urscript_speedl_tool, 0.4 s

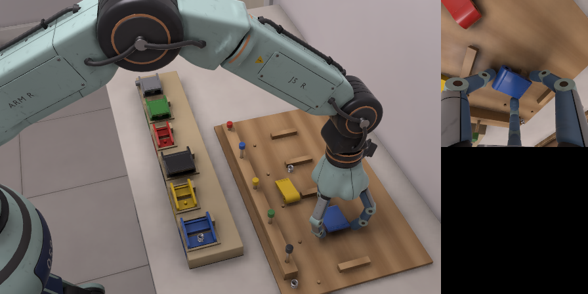R 209 765 540, 3 99 -13, 27 -14 -95, 64, tips 0 -45 147, 33 19 147, -32 19 147. Base. Camera 794, 0 73 69, 100 0 0

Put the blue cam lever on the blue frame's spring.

speedl(in_tool([0.000, 0.000, 0.000, 0.00, 0.00, 0.00]), a=5)
rq_move(155)
set_thumb([0.000, 0.016, 0.000])
set_index([-0.009, -0.006, 0.000])
set_middle([0.005, -0.003, 0.000])
set_base([0.000, 0.000, 0.000])
